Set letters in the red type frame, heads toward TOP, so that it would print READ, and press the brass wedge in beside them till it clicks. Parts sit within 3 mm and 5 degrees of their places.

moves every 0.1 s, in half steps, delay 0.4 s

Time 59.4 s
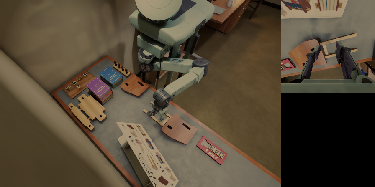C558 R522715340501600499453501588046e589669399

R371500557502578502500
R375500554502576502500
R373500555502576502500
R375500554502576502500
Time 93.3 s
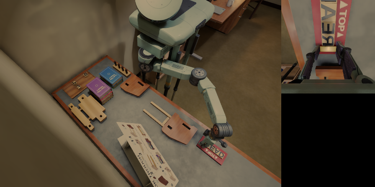C558 R602743306500600500434500425047e590686395

hold
R500492498500500500514
R500492498500500500512
R498496500
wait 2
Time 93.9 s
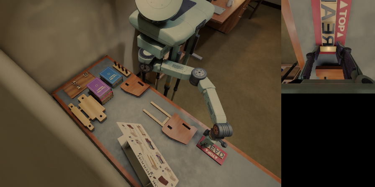C558 R602743306500600500434500425047e590685396

hold
R500492500
R500478500
R500452500
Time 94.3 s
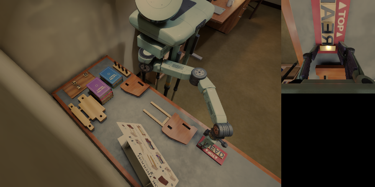C558 R602742306500600500434500425059e590685395

R500428500
R500414500
R500420500
R500440500
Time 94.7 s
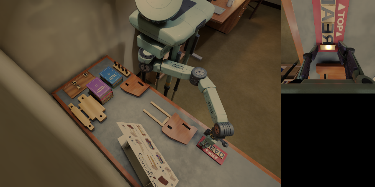C558 R602739306500600500434500425059e590684395

R500460500
R500482500
hold
hold
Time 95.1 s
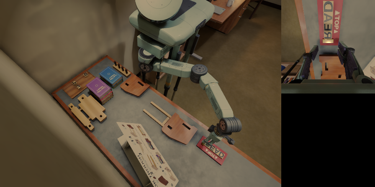C558 R602722306500600500433500425059e588676394

R500500500
hold
hold
hold
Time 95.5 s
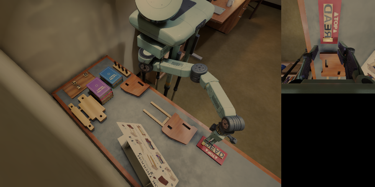C558 R602719306500600500434500425059e587673394

hold
hold
hold
hold
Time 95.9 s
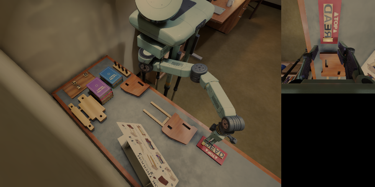C558 R602718306500600500434500425059e587673394

hold
hold
hold
hold
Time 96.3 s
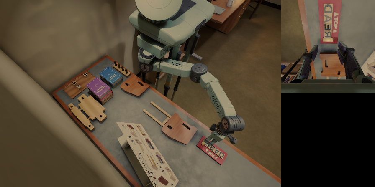C558 R602718306500600500434500425059e587673394

done
